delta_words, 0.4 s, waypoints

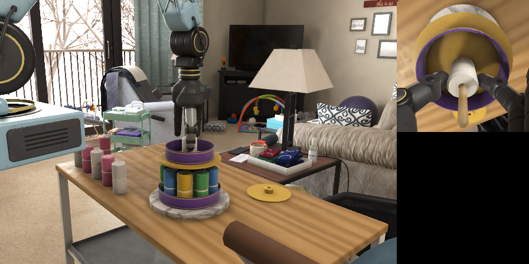R -23 278 1018, 1 100 0, -10 0 100, 38, tips 0 -32 175, 30 103 173, 0 29 178, -30 100 175. Camera 473, 0 24 97, 100 -1 0

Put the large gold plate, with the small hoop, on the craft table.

R up 146 near 1 tipaway 0 close 15t500513497i500506496m500479493r500500500
